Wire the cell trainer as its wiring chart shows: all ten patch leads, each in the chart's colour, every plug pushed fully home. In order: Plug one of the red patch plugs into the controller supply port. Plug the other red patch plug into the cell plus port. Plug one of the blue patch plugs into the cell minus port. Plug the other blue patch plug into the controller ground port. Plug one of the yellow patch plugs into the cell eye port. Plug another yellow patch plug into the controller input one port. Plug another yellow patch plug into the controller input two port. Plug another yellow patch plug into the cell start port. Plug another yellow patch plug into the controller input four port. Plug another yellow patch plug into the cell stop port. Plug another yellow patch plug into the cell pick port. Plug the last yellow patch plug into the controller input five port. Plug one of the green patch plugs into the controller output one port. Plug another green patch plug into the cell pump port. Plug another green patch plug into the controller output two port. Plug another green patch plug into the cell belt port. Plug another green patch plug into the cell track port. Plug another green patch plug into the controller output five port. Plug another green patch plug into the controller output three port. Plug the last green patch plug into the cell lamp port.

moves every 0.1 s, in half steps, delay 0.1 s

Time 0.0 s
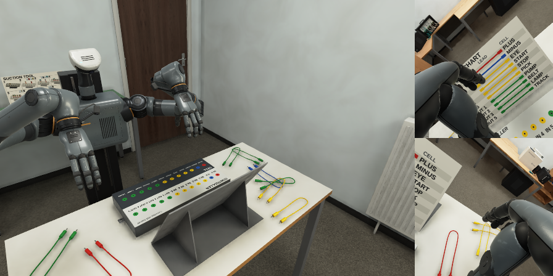C528 R413610403499600500557501418096t517487622i529606624m506607625r482607621e318600418 L478603468500600499445501584096t517513622i529394623m506393625r482393621e485616554

hold
R500496500 L500496500
R500484500e500484500 L500484500e500484500
R500470500e500468500 L500468500e500468500
R499456502e500458500 L499456502e500458500
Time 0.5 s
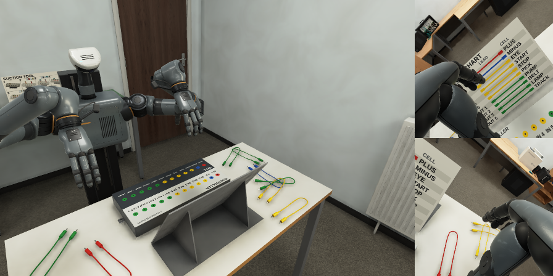C528 R413607402499600500557501418096t517487622i529606624m506607625r482607621e318599418 L478601468500600499445501584096t517513622i529394623m506393625r482393621e485615553

R499446502e502454501 L499448502e500452496
R500454500e502458501 L500454500e499458497
R500464500e500464500 L500462500e501464498
R500464500e500464500 L500464500e500464500
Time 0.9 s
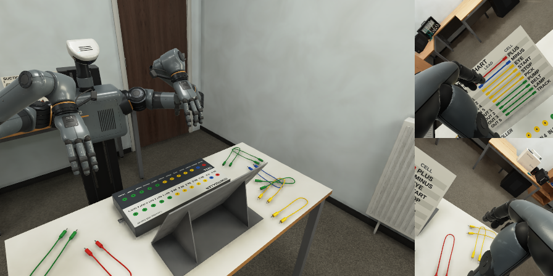C528 R413597403498600500557501418096t517487622i529606624m506607625r482607621e319589418 L478591468500600499445501584096t517513622i529394623m506393625r482393621e485605553

R500464500e500464500 L498464499e500464500
R499464502e500466500 L497466501e500466500
R499466502e500466500 L499466502e500466500
R500466500e500466500 L500466500e500466500
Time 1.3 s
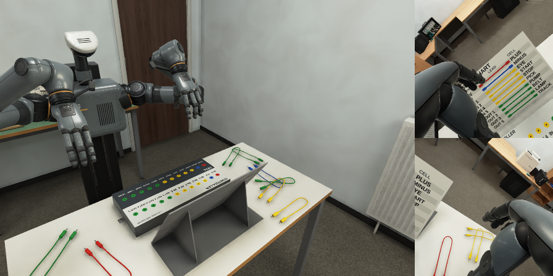C528 R413589403499600500557501418096t517487622i529606623m506607625r482607621e318581418 L478583468500600499445501584096t517513622i529394623m506393625r482393621e485598553

R500468500e500466500 L500468500e500466500
R500470500e498468499 L500470500e499468502
R500480500e497472498 L500478500e501474506
hold
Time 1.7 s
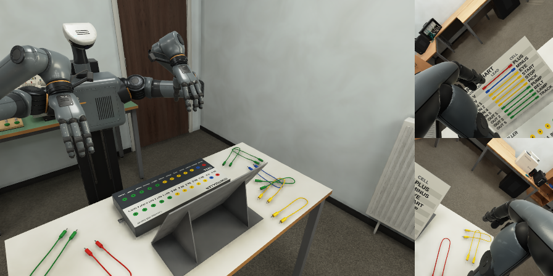C528 R413583403499600500557501418096t517487622i529606623m506607625r482607621e318574418 L478576468500600499445501584096t517513622i529394623m506393625r482393621e485591553

hold
hold
hold
hold
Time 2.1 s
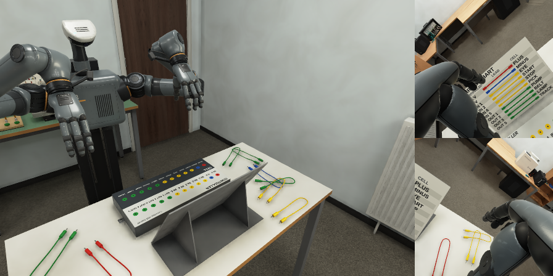C528 R413583403499600500557501418096t517487622i529606623m506607625r482607621e318572418 L478576468500600499445501584096t517513622i529394623m506393625r482393621e485589554

B500500502
B500500508
B500500518
B500500530
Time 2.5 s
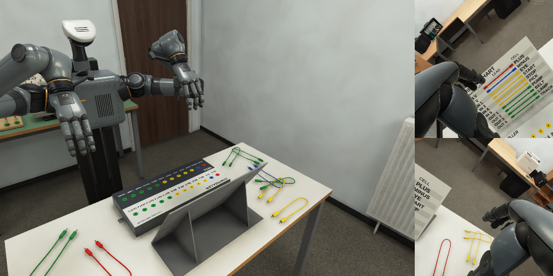C528 R414582403499600500558501419096t517487622i529606623m506607625r482607621e319572418 L479576470500600499444501583096t517513622i529394623m506393625r482393621e485589554

R503498502 L504500505 B500500542
R504498505 B500500551
B500500559
L501500503 B500500565
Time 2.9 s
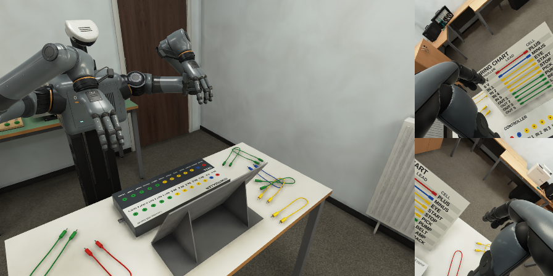C528 R432582412499600500568501427096t517487622i529606623m506607625r482607621e333572415 L487576487500600499434501575096t517513622i529394623m506393625r482393621e482589569

R500500500 B500500571
B500500574
B500500578
R501498503 B500500580
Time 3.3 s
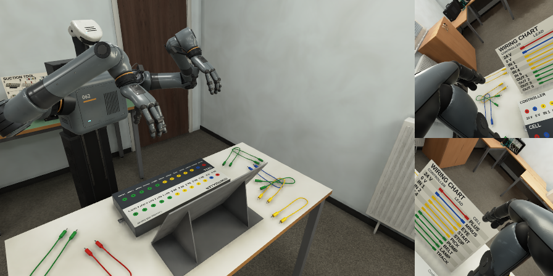C528 R458583432499600500582501443096t517487622i529606623m506607625r482607621e359572413 L495576517500600499419501559096t517513622i529394623m506393625r482393621e473589595

B500500580
B500500578
B500500576
B500500571
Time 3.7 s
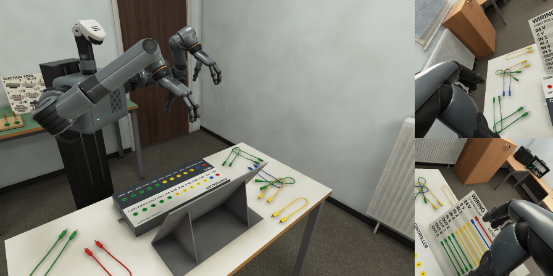C528 R480582460499600499593501464096t517487622i529606623m506607625r482607621e389572418 L497576551500600499408501538096t517513622i529394623m506393625r482393621e456589622

R498500499 B500500563
B500500555
B500500548
B500500539
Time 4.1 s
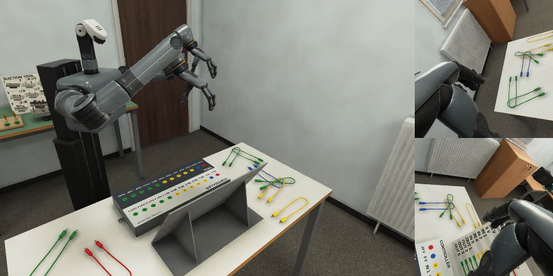C528 R493582484499600499598501482096t517487622i529606623m506607625r482607621e412572427 L492576577500600499402501520096t517513622i529394623m506393625r482393621e438589640

R498500496 L499500497 B500500528
B500500517
R499500494 L501498494
B507500501
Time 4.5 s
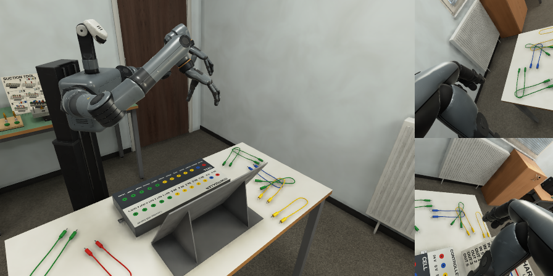C528 R496582495499600499599501490096t517487622i529606623m506607625r482607621e422572433 L489576587501600499401501513096t517513622i529394623m506393625r482393621e428589647

L499500497 B518500499
B531500499
B542500500
B551500500
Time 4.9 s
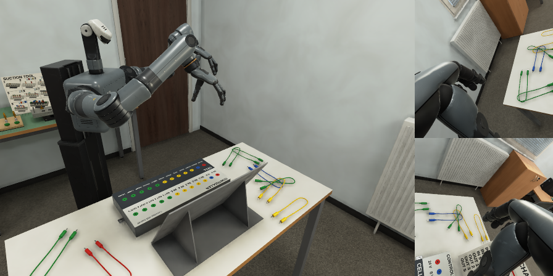C528 R504582493499600499599500490096t517487622i529606623m506607625r482607621e429572432 L497575586501600499401501513096t517513622i529394623m506393625r482393621e436589647

B556500500
B559500500
B558500500
B555500500
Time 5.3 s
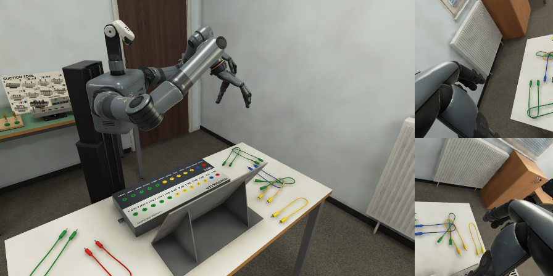C528 R530583490499600499599501490096t517487622i529606623m506607625r482607621e453572429 L523576583500600499401501513096t517513622i529394623m506393625r482393621e459589644

B549500500
B540500500
B530500500
B516500500
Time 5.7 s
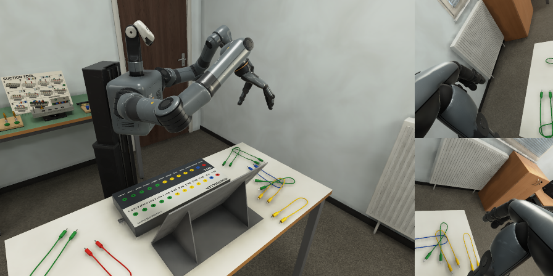C528 R551583488498600499599502490096t517487622i529606623m506607625r482607621e475572427 L544576581500600499401500513096t517513622i529394623m506393625r482393621e481589642

B505500498
B499500490
B499500478
L499498497 B500500465
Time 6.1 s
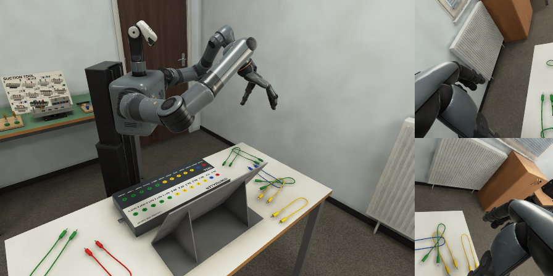C528 R551582486499600499599501488096t517487622i529606623m506607625r482607621e478572426 L545576579501600499401501515096t517513622i529394623m506393625r482393621e486589640

R504502493 L507502493 B500500454
B500500445
R499500494 B500500438
L494496499 B500500431
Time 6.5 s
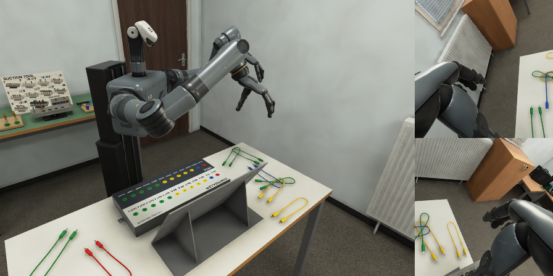C528 R544583466498600499597501474096t517487622i529606623m506607625r482607621e463572418 L551576558500600499404500529096t517513622i529394623m506393625r482393621e499589630

R496498500 B500500426
B500500422
B500500422
B500500421
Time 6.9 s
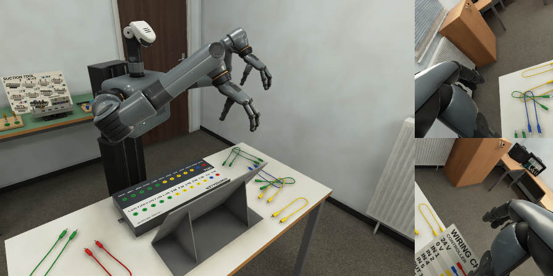C528 R528582441499600499590501456096t517487622i529606623m506607625r482607621e437572409 L553576530500600499412501547096t517513622i529394623m506393625r482393621e518589608

B500500425
B500500429
B500500435
B500500442
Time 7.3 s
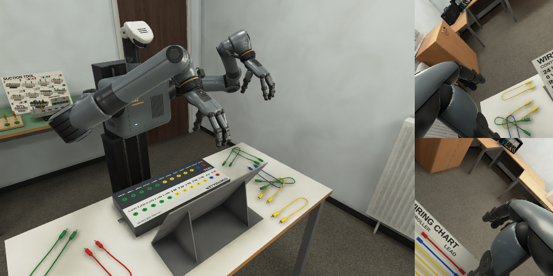C528 R501582415499600500576501435096t517487622i529606623m506607625r482607621e408572406 L548576494500600499426501567096t517513622i529394623m506393625r482393621e532589582

B500500452
B500500461
R502498504 L501500503 B500500473
L502500504 B500500485
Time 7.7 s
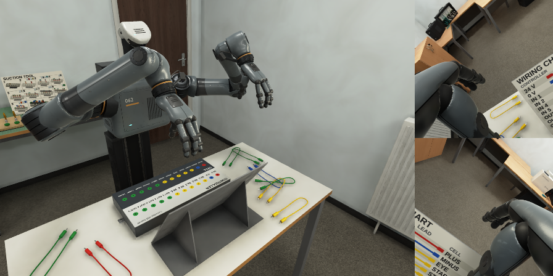C528 R483582403499600500566501425096t517487622i529606623m506607625r482607621e389572408 L541576476500600499436501577096t517513622i529394623m506393625r482393621e538589563

R505500503 L503500507
hold
hold
hold
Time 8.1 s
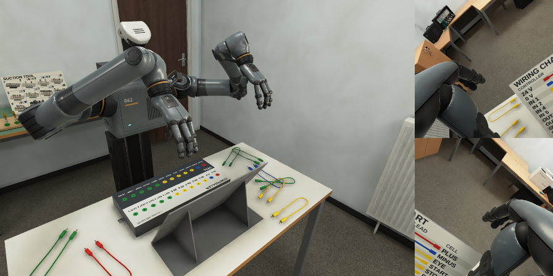C528 R482582403499600500565501424096t517487622i529606623m506607625r482607621e386572409 L540576474500600499438501578096t517513622i529394623m506393625r482393621e539589560

hold
hold
Rm500496500
Rm500476498r501485501
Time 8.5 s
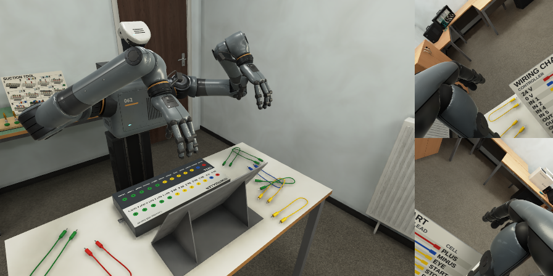C528 R482582402499600500565501424096t517487622i529606623m506607625r482607621e386572409 L540576474500600499437501578096t517513622i529394623m506393625r482393621e539589560

Rm500450481r504457493
Ri500499500m500445457r505438466
Rm500466457r503452449
Rm500487474r501478458
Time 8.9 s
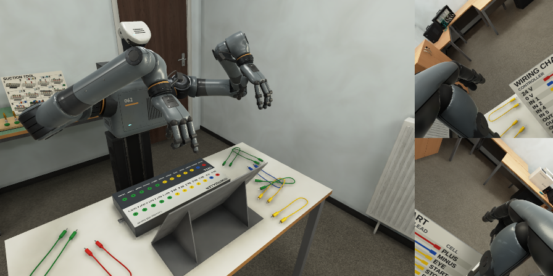C528 R482582403499600500565501424073t517487622i529605624m506549594r487550601e386572409 L540576474500600499437501578096t517513622i529394623m506393625r482393621e539589560

hold
Rm500499495r500499493
Rr500500496
Rm500500497r500501497 Lm500504500
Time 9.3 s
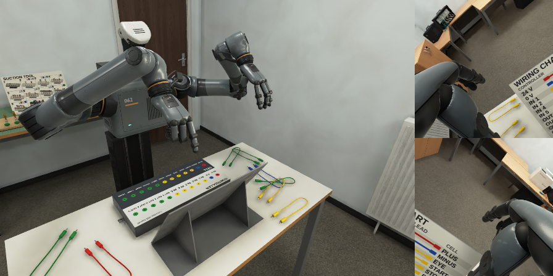C528 R482582403499600500565501424071t517487622i529605624m506544577r487539569e386572409 L540576474500600499437501578096t517513622i529394623m506393625r482393621e539589560

Lm500524498r501516502
Lm500550481r504543493
Li500501500m500555457r505562466
Lm500534457r503547449
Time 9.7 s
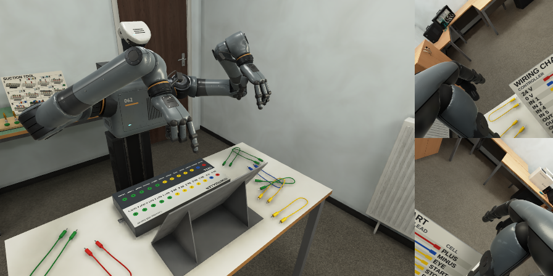C528 R482582402499600500565501424071t517487622i529605624m506544575r487540567e386572409 L540576474500600499437501578083t517513622i529394624m506433614r485425619e539589560

Lm500513474r501522459
hold
Lm500501495r500501493
Lr500500495
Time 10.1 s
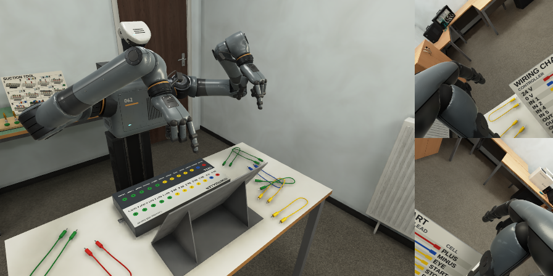C528 R482582402499600500565501424071t517487622i529605624m506544575r487540567e386572409 L540576474500600499437501578071t517513622i529395624m506456579r487460571e539589560

Lm500500497
R500504500503504499500
R497508501507508497500
R496514500511514497500
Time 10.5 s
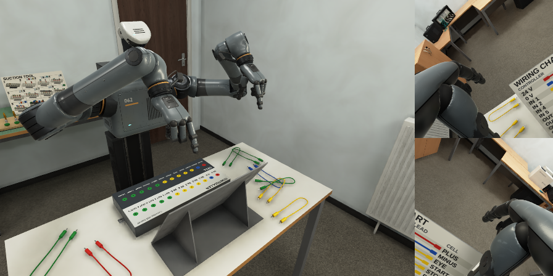C528 R482583403499600502563502422071t517487622i529605624m506544575r487540567e386572409 L540576474500600499437501578071t517513622i529395624m506456575r487460567e539589560

R494518499514518497500e493498500
R494522499518522497500
R492524498521528496500e493498500
R491532499524534496500
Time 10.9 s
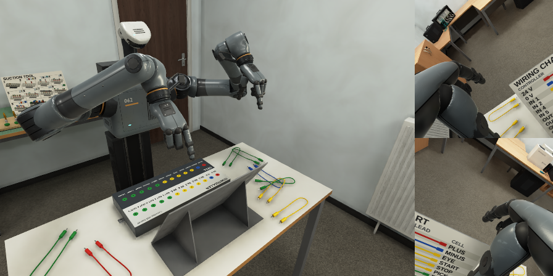C528 R481587403503599514551510415071t517487622i529605624m506544575r487540567e385573409 L540576474500600499437501578071t517513622i529395624m506456575r487460567e539589560

R489534498525540494500e488500500
R487538494529546494500
R484538492531552496500e484500499
R479544492532558498500
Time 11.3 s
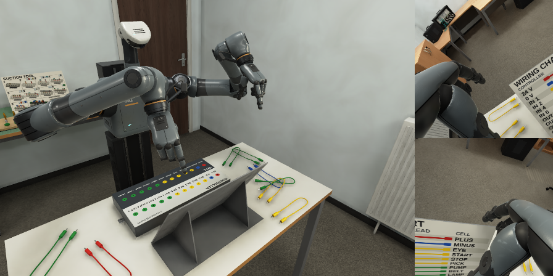C528 R479595402514594531522528406071t517487622i529605624m506544575r487540567e382574409 L540576474500600499437501578071t517513622i529395624m506456575r487460567e539589560

R476544490532562498500e483500501
R472548488532566501500e480500502
R469548486531572503500e480500502
R466550484530578504500
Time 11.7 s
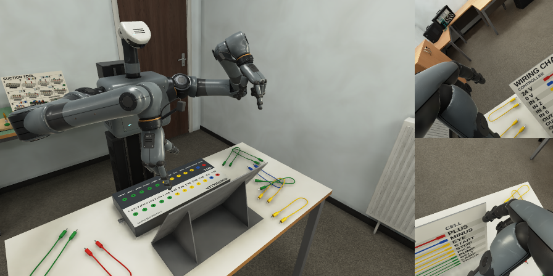C528 R474604401530586541484547413071t517487622i529605624m506544575r487540567e378574409 L540576474500600499437501578071t517513622i529395624m506456575r487460567e539589560

R461552483531582507500e480504502
R457552483529584511500
R451552484527588514500e479500504
R444552484527590517500
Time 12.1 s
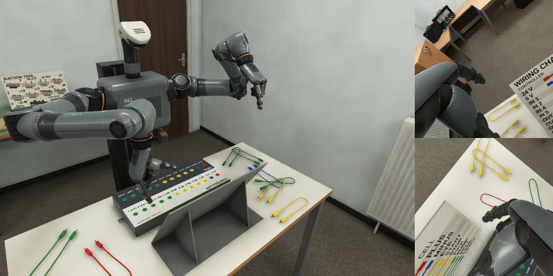C528 R465616397551579533433561458071t517487622i529605624m506544575r487540567e374575409 L540576474500600499437501578071t517513622i529395624m506456575r487460567e539589560

R440550487525590520500e476502504
R436550489522590525500
R434544490520592529500e479502504
R430544495521592531500
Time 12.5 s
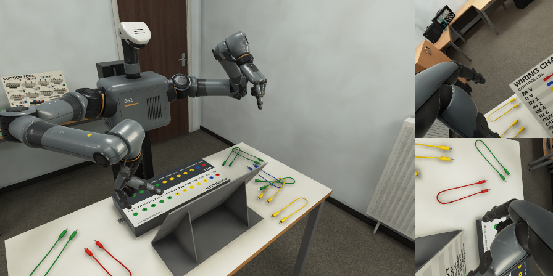C528 R452627394553584510416550522071t517487622i529605624m506544575r487540567e368576410 L540576474500600499437501578071t517513622i529395624m506456575r487460567e539589560

R430540499518590535500e478498505
R430536504517584537500
R430530506516582538500
R433526510517580541500e482500506
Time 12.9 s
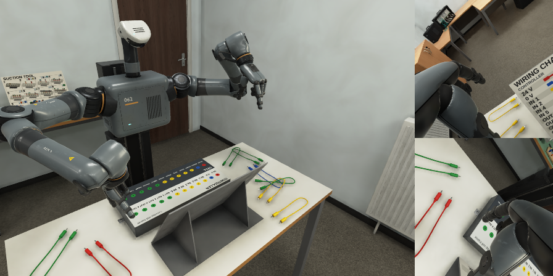C528 R437636393530595493441524577071t517487622i529605624m506544575r487540567e363576411 L540576474500600499437501578071t517513622i529395624m506456575r487460567e539589560

R436520512516578543500
R444516515514570542500
R447512517513566541500
R450510516513562541500e484498507
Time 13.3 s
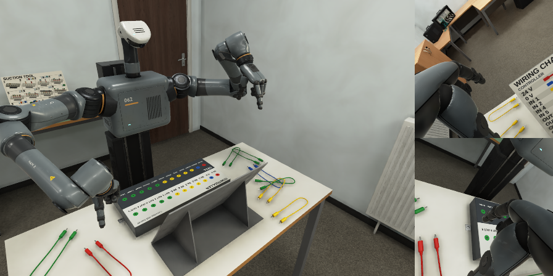C528 R423640396495600497489503599071t517487622i529605624m506544575r487540567e359577412 L540576474500600499437501578071t517513622i529395624m506456575r487460567e539589560

R455506517514556539500
R463504515511550535500
R467502512510546534500
R471500513512540531500
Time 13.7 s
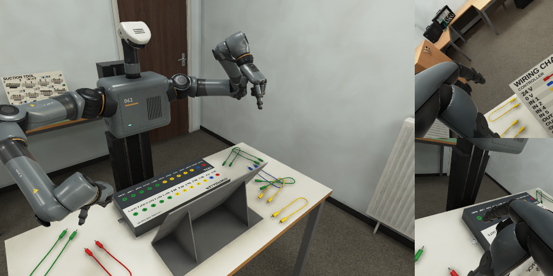C528 R413642399469594513531497595071t517487622i529605624m506544575r487540567e355577414 L540576474500600499437501578071t517513622i529395624m506456575r487460567e539589560

R477500511509532527500
R482500510507526523500
R486500508506522518500
R490500505506516513500
